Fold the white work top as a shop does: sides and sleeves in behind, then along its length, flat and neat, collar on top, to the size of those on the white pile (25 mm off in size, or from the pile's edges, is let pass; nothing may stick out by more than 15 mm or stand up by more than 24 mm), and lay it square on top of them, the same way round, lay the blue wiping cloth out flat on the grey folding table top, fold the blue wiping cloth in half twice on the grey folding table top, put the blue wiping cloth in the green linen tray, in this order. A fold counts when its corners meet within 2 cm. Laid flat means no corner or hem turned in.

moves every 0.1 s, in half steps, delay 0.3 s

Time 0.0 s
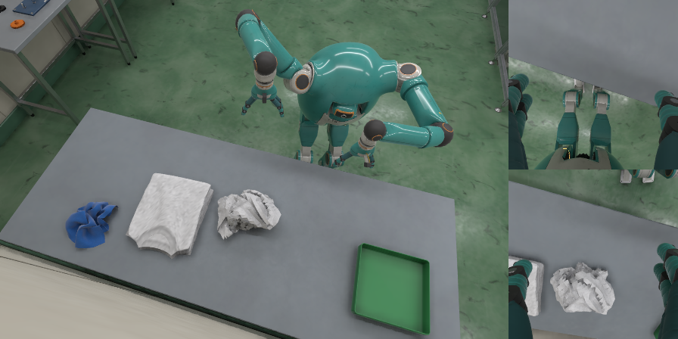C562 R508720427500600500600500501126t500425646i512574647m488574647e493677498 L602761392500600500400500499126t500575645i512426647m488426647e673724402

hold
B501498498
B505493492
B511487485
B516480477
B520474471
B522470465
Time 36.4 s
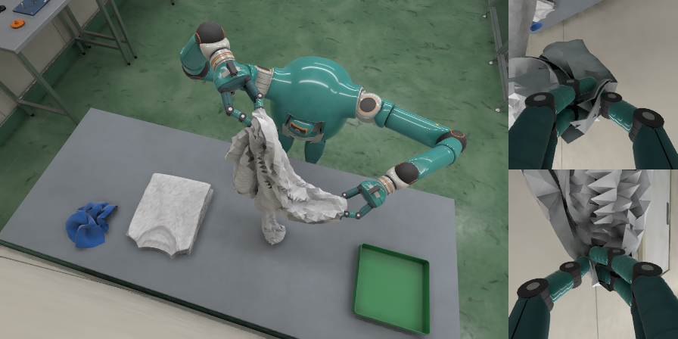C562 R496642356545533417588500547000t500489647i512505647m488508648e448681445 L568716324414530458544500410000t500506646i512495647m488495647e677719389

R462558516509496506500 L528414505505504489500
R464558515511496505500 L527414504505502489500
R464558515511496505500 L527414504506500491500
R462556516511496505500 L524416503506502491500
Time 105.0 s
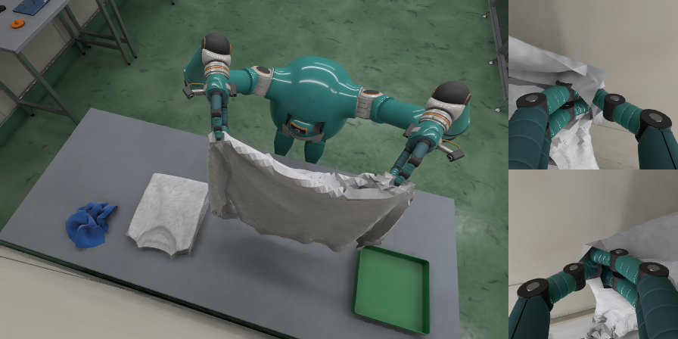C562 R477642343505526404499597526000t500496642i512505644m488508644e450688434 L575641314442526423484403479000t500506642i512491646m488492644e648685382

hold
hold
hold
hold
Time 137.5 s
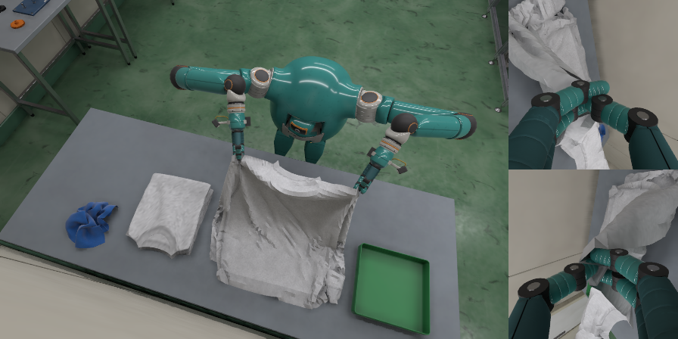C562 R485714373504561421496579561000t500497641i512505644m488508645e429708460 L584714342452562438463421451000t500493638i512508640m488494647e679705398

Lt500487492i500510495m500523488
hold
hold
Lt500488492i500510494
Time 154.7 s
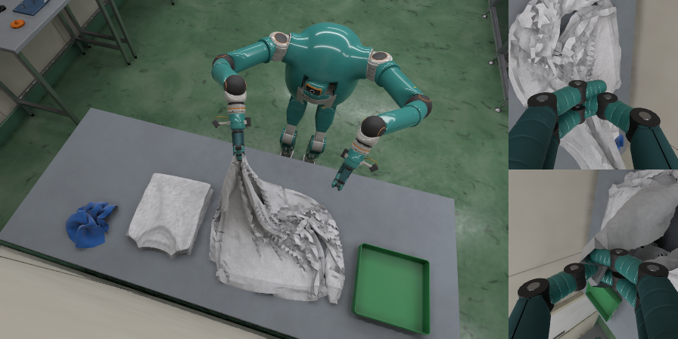C562 R486714372504561421496579561000t500497642i512505644m488508645e468714481 L571734354466580451462440430000t500494638i512505641m488504641e652710423

L450572541525490488500t500522507i500480506m500479506
L449572539525490488500t500528508i500473507m500472507
L452572537522492490500t500539509i500466507m500466507
L456574535519492492500t500522509i500481508m500485507
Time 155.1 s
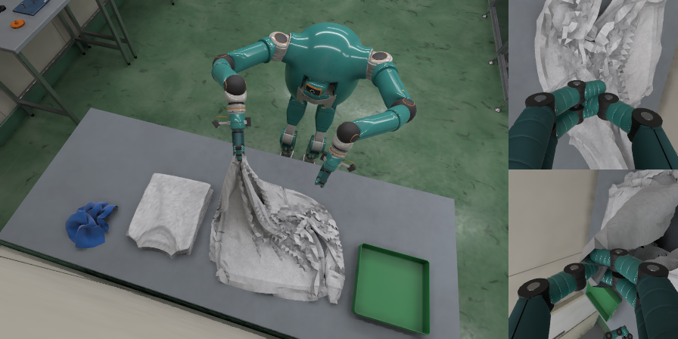C562 R486714372504562421496579561000t500497642i512505644m488508645e468714481 L560750364476591466463459417000t500495637i512504640m488503640e638713421

L456574532516494494500t500511504i500489503m500491502
L457572529514494493500t500502500i500496500m500496500
L456572527514494493500t500512500i500487500m500486500
L457572529514494493500t500503500i500496500m500496500
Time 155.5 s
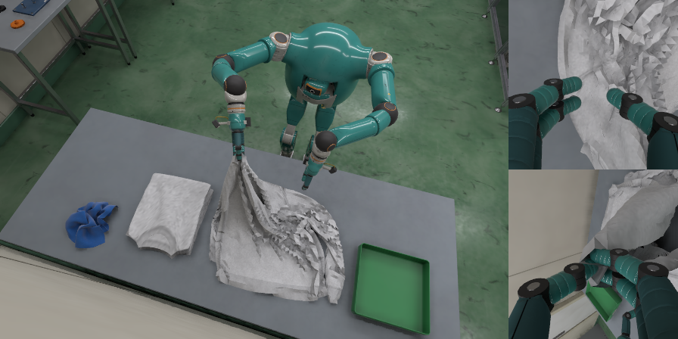C562 R486714372504562421496579561000t500497642i512505644m488508645e468714481 L550766372485597480466475409024t500522645i512481647m488481647e624719421

L460568527514494495500t500507500i500492500m500492500
L464566522514494495500
L471562515509496496500
L478558510505498497500t500502500
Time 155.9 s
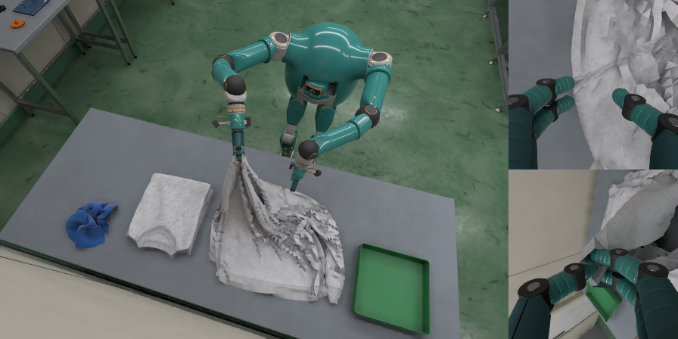C562 R486714372504562421496579561000t500497642i512505644m488508645e468714481 L541781379491599490469487406038t500528646i512473647m488473647e610726424

L486552505
L492548503
L494536499
L494524499500500500500
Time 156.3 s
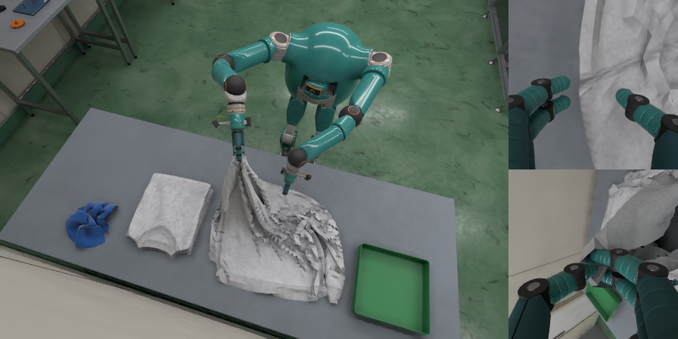C562 R486714372504562421496579561000t500497642i512505644m488508645e468714481 L535795382493600496472495404047t500533646i512468647m488468647e597733431

L496512498
hold
hold
hold
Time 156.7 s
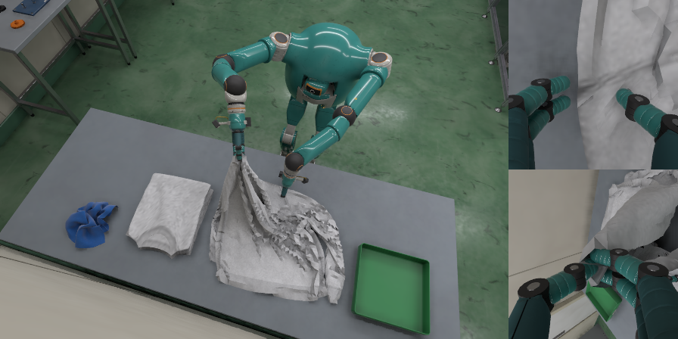C562 R486714372504561421496579561000t500497642i512505644m488508645e468714481 L534802382493600497472495404047t500533646i512468647m488468647e592738434

hold
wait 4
L500504500
L502508499
L504512499
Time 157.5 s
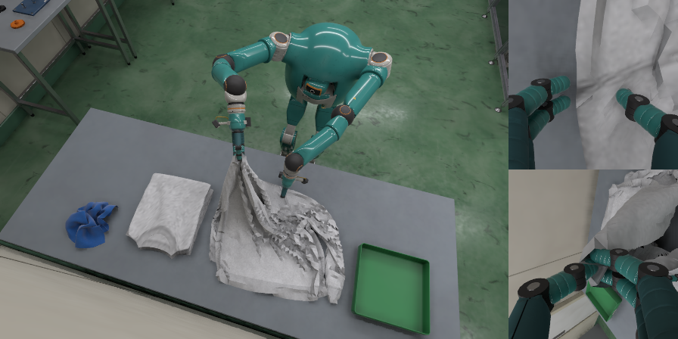C562 R486714372504561421496579561000t500497642i512505644m488508645e468714481 L534802381493600496472495404047t500533646i512468647m488468647e591738435

L506512498
hold
hold
hold
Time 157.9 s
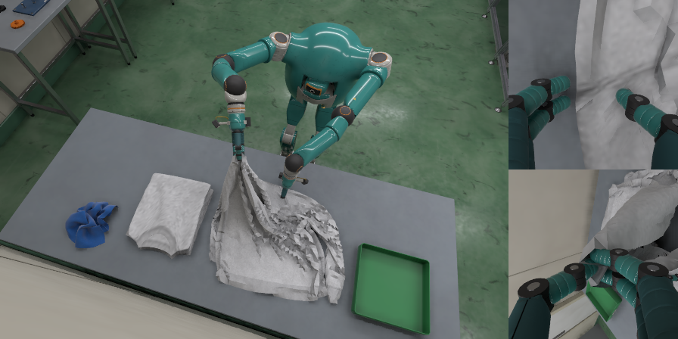C562 R486714372504561421496579561000t500497642i512505644m488508645e468714481 L534804381493600496472495404047t500533646i512468647m488468647e592739435

hold
hold
L500502500i500499500
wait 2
L500502500
Lt500498500i500501500m500502500
Lt500493498i500505499m500505499
Lt500487497i500509499m500510498
Lt500485496i500512498m500512497
Lt500490498m500508499
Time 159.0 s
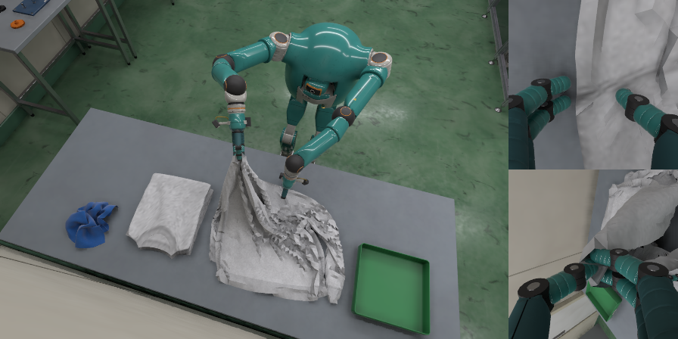C562 R486714372504561421496579561000t500497642i512505644m488508645e468714481 L535804381493600497472495404046t500532646i512469646m488469647e592739435

Lt500491498i500509499m500508499
Lt500495500
Lt500507503i500496502m500496502
Lt500502502i500499501m500500501
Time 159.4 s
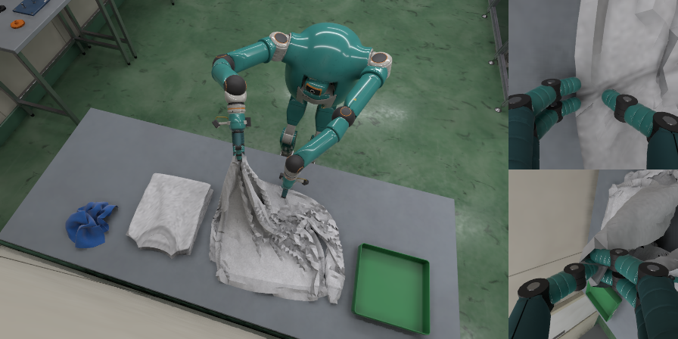C562 R486714372504561421496579561000t500497642i512505644m488508645e468714481 L535804381493600496472495404019t500517642i512480644m488480644e592739435

Lt500506503i500497502m500497502
Lt500499502i500502501m500502501
Lt500498501i500503501m500503501
Lt500496500i500504500m500504500
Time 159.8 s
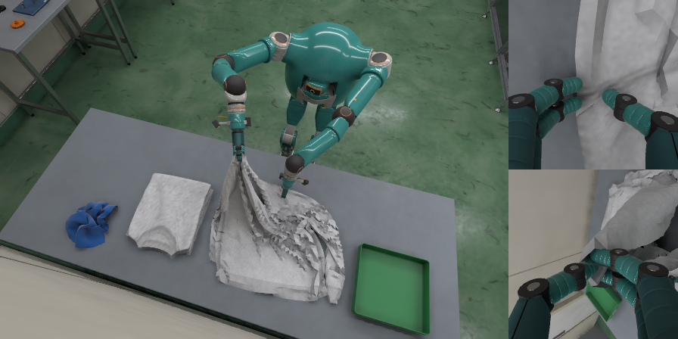C562 R486714372504561421496579561000t500497642i512505644m488508645e468714481 L535804381493600496472495404019t500518644i512481645m488481645e592739435

Lt500495500i500505500m500505500
Lt500496500i500505500m500505500
Lt500496500i500504500m500505500
Lt500495500i500505500m500505500
Li500505500m500505500
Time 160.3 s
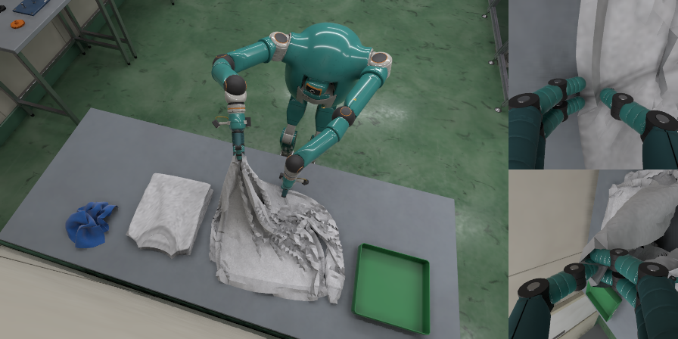C562 R486714372504561421496579561000t500497642i512505644m488508645e468714481 L535804381493600496472495404013t500515645i512485646m488485646e592739435

Lt500495500i500505500m500505500
Lt500495500i500505500m500505500
Lt500495500i500505500m500506500
Lt500494500i500506500m500506500
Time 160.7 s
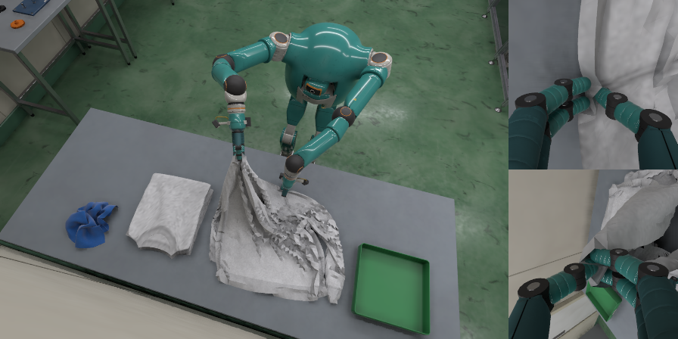C562 R486714372504561421496579561000t500497642i512505644m488508645e468714481 L535804381493600496472495404003t500510645i512490647m488490647e592739435

Lt500498499i500507499m500507499
Lt500494497i500505498m500506497
Lt500487494i500510495m500511495
Lt500482491i500513493m500514493
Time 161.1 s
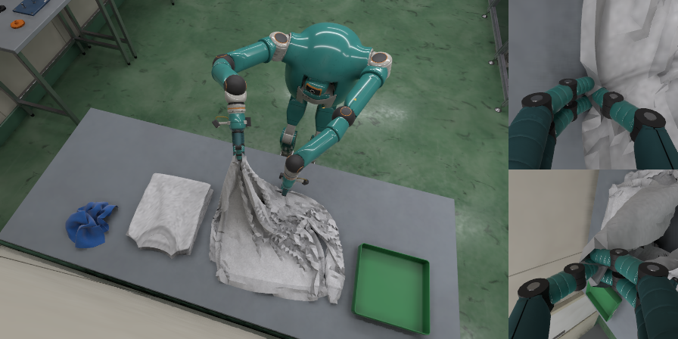C562 R486714372504561421496579561000t500497642i512505644m488508645e468714481 L535804381493600496472495404000t500507647i512493648m488493648e592739435

Lt500481491i500514494m500515493
Li500514494
hold
hold
hold
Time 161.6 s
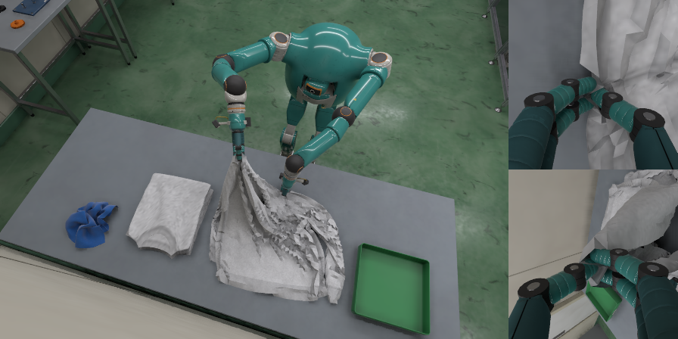C562 R486714372504561421496579561000t500497642i512505644m488508645e468714481 L535804381493600496472495404000t500506646i512495647m488495648e592739435

hold
hold
L500492500t500479489i500516492m500517492
L503482501t500472483i500521488m500523488
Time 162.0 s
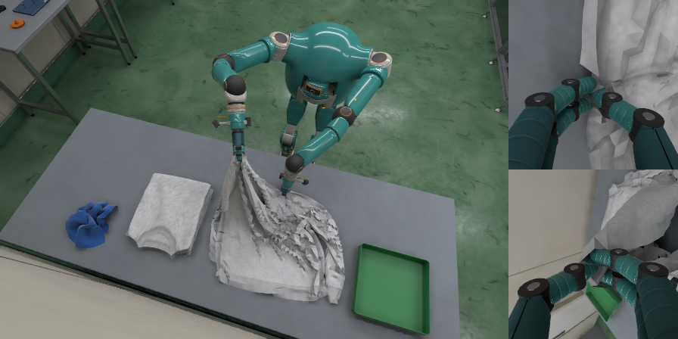C562 R486714372504561421496579561000t500497642i512505644m488508645e468714481 L535804381493600496472495404000t500506646i512495647m488495648e592739435

L506468498t500472482i500522487m500524487
L509458496t500472482
L516450492497502502500
L523446487492504503500
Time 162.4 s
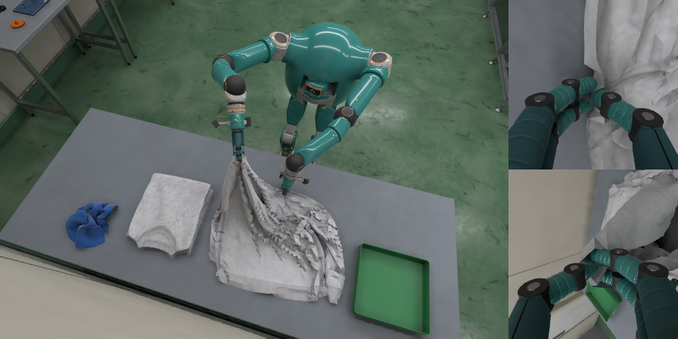C562 R486714372504561421496579561000t500497642i512505644m488508645e468714481 L535802381493600496472495404000t500505646i512496647m488495647e594738434

L531442482489506505500
L535440481486506507500
L539440479486506507500
L540440478487508506500
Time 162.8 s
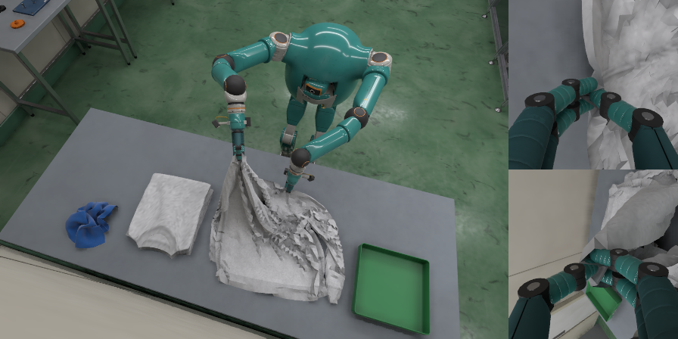C562 R486714372504561421496579561000t500497642i512505644m488508645e468714481 L539791379492599492470490405000t500505646i512496647m488496647e602733428

L540440478487508506500
L540440478484506506500
L542438476484506506500
L541436475486508507500
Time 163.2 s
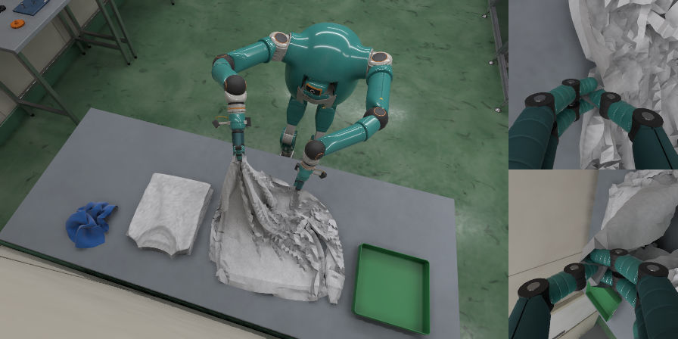C562 R486714372504561421496579561000t500497642i512505644m488508645e468714481 L547778374486597482466478409000t500504646i512496647m488496647e618726422

L541438472486508507500
L541438468486508507500
L541436465484508506500
L542434462484508506500
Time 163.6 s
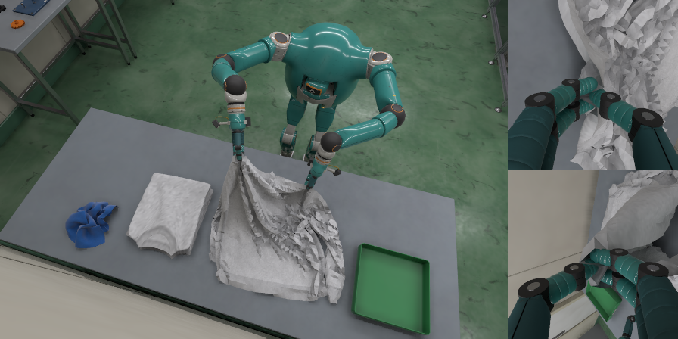C562 R486714372504561421496579561000t500497642i512505644m488508645e468714481 L556764369480594472463466414000t500504645i512496647m488496647e631720420

L542434462486506507500
L541432460484506508500
L541432460483508507500
L542434462483508507500
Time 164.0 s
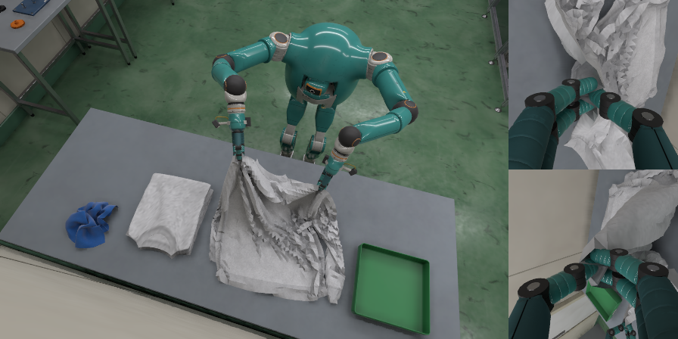C562 R486714372504561421496579561000t500497642i512505644m488508645e468714481 L565750361474589463460455420000t500504645i512496647m488496647e641715421

L539438464483506507500
L534438468486506507500
L530440470487506506500
L526442475487506506500
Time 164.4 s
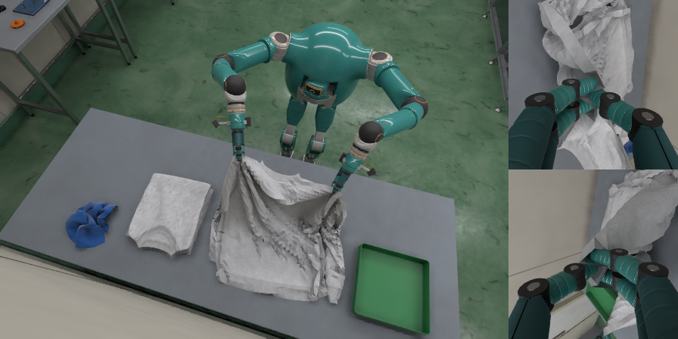C562 R486714372504561421496579561000t500497642i512505644m488508645e468714481 L573736352467582454458443429000t500504645i512496647m488496647e648711422

L525444476486506505500
L523446477486506505500
L518454480489504505500
L513466487493504504500
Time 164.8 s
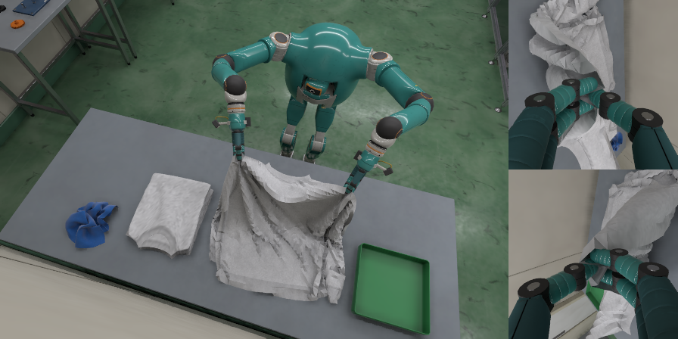C562 R486714372504561421496579561000t500497642i512505644m488508645e468714481 L580723346461576448458435437000t500504645i512496647m488495647e652708423

L506482494495502503500
L503494498
hold
hold
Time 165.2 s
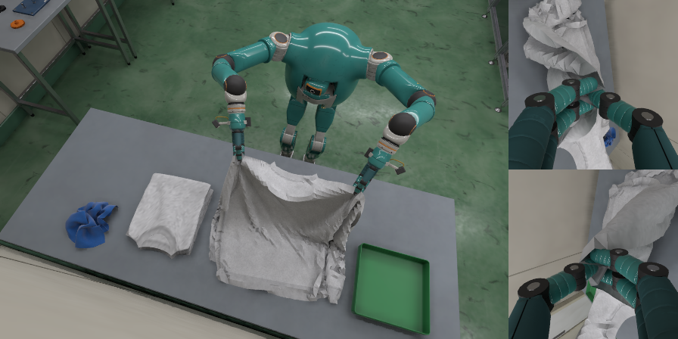C562 R486714372504561421496579561000t500497642i512505644m488508645e468714481 L583714342457571444458430443000t500504645i512496647m488495648e653706424

hold
hold
hold
hold
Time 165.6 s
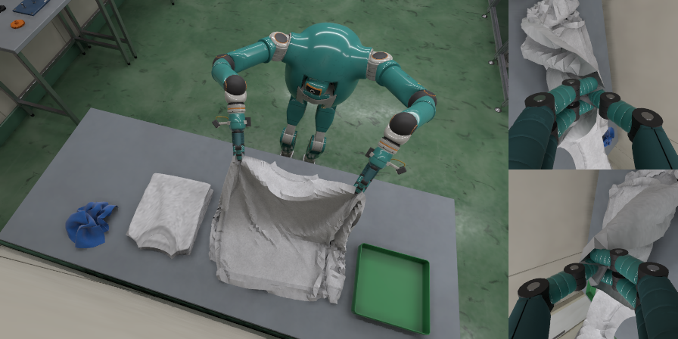C562 R486714372504561421496579561000t500497642i512505644m488508645e468714481 L583714342457570443458429443000t500504645i512496647m488495648e654706424

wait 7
R505512514503500501500 L503512512502500499500
R509526528506500501500 L509526528
R512542543510500501500 L515542543502500496500
R516552552513500501500 L520552554505500497500e559512513
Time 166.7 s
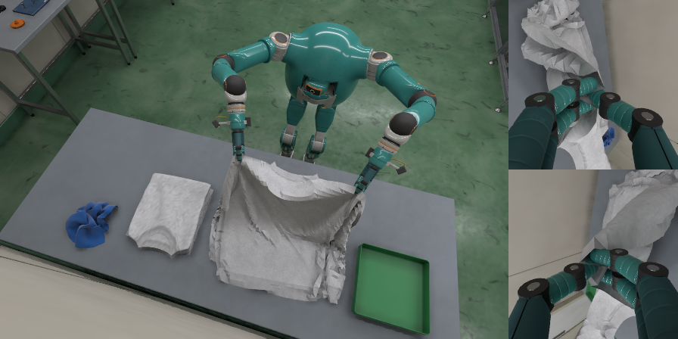C562 R486714372504561421496579561000t500497642i512505644m488508645e468714481 L583714342457570443458429443000t500504645i512496647m488495648e654706424

R516560556514500500500 L520560559505502497500
R516562556514500500500 L518560558505502497500
R518558558514500500500 L518558558505500497500
R516562559514500500500 L519562557507500496500
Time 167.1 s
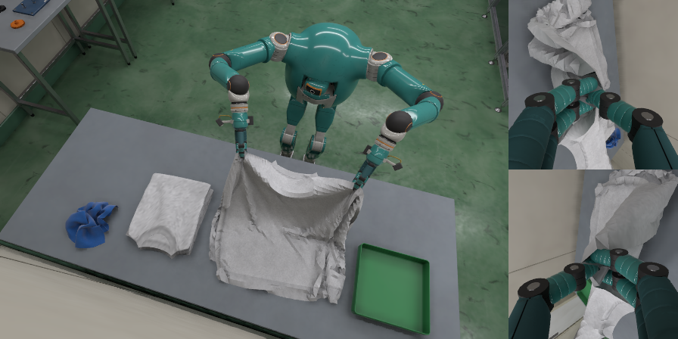C562 R488722380504566425496575566000t500497642i512505644m488508645e463717487 L586722350459572445457431442000t500504645i512496647m488495648e664709426

R514562556514500500500 L518562555
R514562553512500499500 L516560552505500497500
R515562548510500501500e484508533 L515560548507500496500
R514560546 L516562545
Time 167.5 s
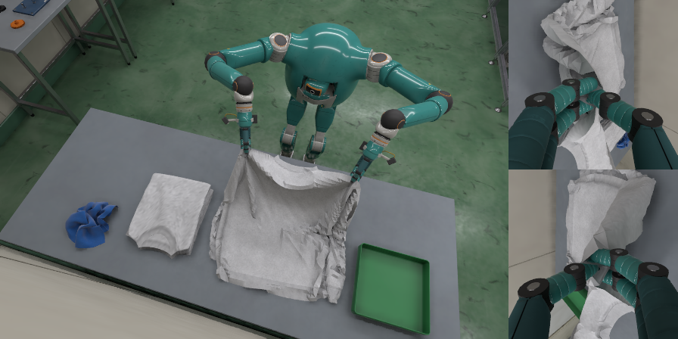C562 R492736393503573432496568573000t500497641i512505644m488508645e458720494 L590736363461575447455434440000t500504645i512496647m488495648e675712430

R513560544506500501500 L515562543505502497500
R513566544507500500500 L515566543
R514558542506498498500 L514558542505500497500
R514560542506498498500 L512560543505500497500
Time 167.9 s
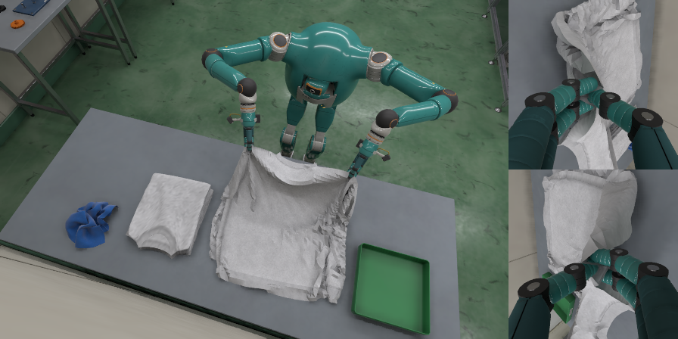C562 R495748404503577437496563577000t500497641i512505644m488508645e454722501 L593748374462577449454437438000t500504645i512496647m488496648e683714433

R514560542506500501500 L511560541505500497500
R514560542506500501500 L512560540505500497500
R514558539504500499500 L514558539505500497500
R511556538504500499500e495508518 L514556539
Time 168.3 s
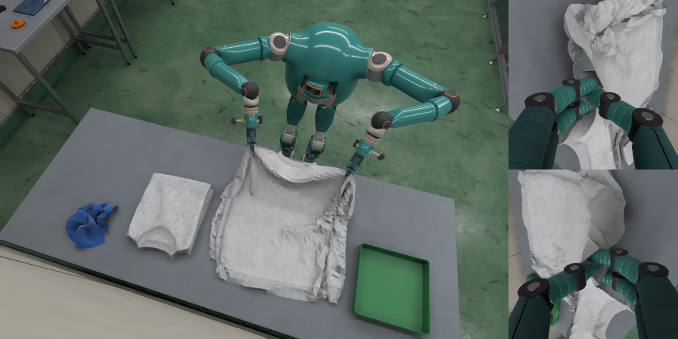C562 R497762413503580440496560580000t500497641i512505644m488508645e451726507 L596762383464580452452440436000t500504645i512496647m488496647e687718436

R511554538506500501500 L514554539503500498500
R513552537506500501500 L513554537505500497500
R512554535506500501500 L509554535505502497500
R511552534504500499500 L508552533505502497500e503510501
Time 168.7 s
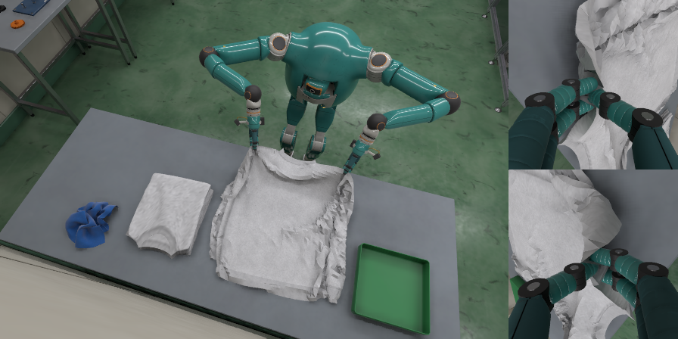C562 R500775422503582443495557582000t500497641i512505644m488508645e449729512 L599775392466582454451443434000t500504645i512496647m488496647e691721438

R510546532504500499500e497510509 L508548530
R507542529504500499500 L509542528503500498500
R508538523504500499500 L510540525503500498500
R508542523507500500500 L507540524505500497500
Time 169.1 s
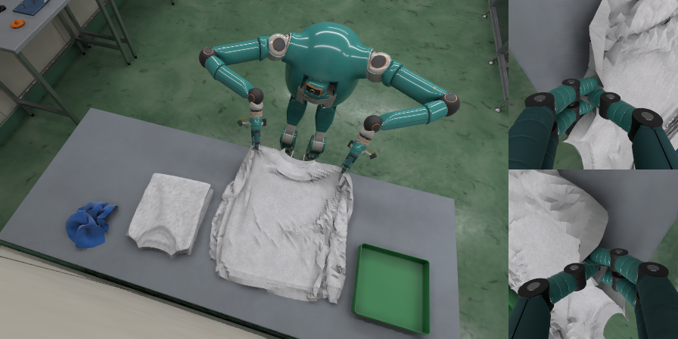C562 R503787430502584446495554584000t500497641i512505644m488508645e448732514 L601787399468584457449446432000t500504645i512496647m488496647e692724439

R508530519 L503530519
R505520514503500501500 L505520514
R503510508 L503510508502500499500
hold
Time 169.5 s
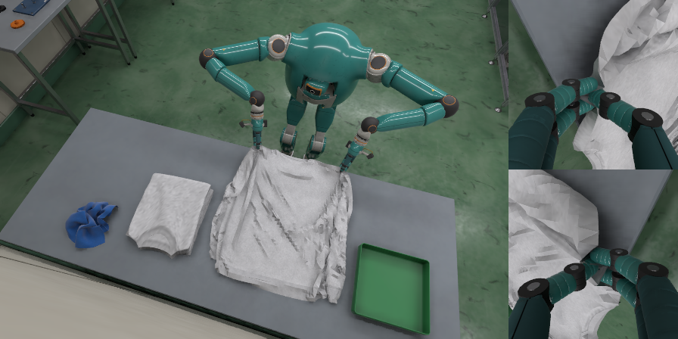C562 R504796435502586449495551586000t500497641i512505644m488508645e448735515 L603796405469586459449449431000t500504645i512496647m488496647e693728439

hold
hold
hold
hold
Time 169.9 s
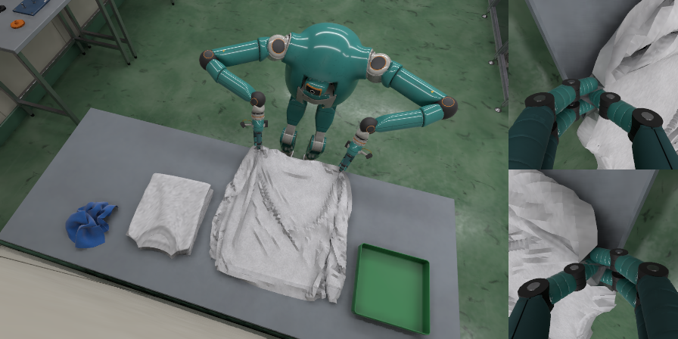C562 R505798437502587450495550586000t500497641i512505644m488508645e448736515 L603798407469587460448450431000t500504645i512496647m488496647e693729439

hold
L502500499
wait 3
R499504498t500515491i500488494m500484492 L500502500t500477485i500519489m500520488
R498506497t500505498i500496499m500493497 L499504498t500487492i500510494m500512493
R498502501t500485503i500513502m500510501 L500500500t500507499i500493499m500494498
